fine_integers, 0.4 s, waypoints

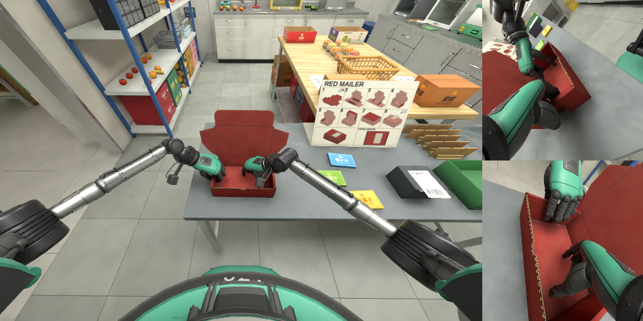R 470 -40 20, 0 0 -100, 65 76 0, 49, tips 14 3 126, 15 90 128, 6 44 64, -10 42 57, -22 42 52. L 461 113 31, 12 -1 -99, 3 100 0, 3, tips 15 -41 122, 21 -59 123, 4 -59 124, -12 -60 120, -28 -60 110. Base. Head 0 47. Camera 105 1 584, 64 1 -77, 1 -100 0
46986,-3958,1950,-10783,-29463,23,4933,1439,275,12617,1499,9000,12755,622,4415,6449,-1043,4238,5714,-2223,4173,5178,46132,11344,3124,455,30162,-61,340,1523,-4062,12181,2083,-5905,12342,377,-5900,12430,-1236,-5951,12049,-2779,-6024,10956,0,0,0,80,8196

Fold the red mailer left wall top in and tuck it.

46906,-3741,4491,-13742,-27220,-519,7170,1514,-1210,12311,1540,10538,12334,623,4327,7408,-1021,3983,6529,-2109,3944,5943,46203,11120,2987,431,30154,-61,0,1922,-6854,10736,2030,-4733,11888,437,-4945,12020,-1236,-5546,11948,-2772,-6015,10957,2,-6,-1,80,8196
